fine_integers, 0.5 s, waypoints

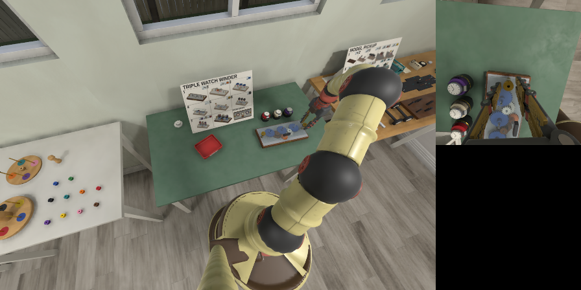R 568 -400 81, 0 1 -100, -95 -31 0, 36. Base. Camera 43 180 887, 47 -4 -88, -9 -100 0
56752,-40037,8083,-25355,18446,154,3589,0,0,0

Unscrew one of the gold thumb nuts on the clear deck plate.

56774,-40110,8086,-19764,24303,176,3589,1,-3,1
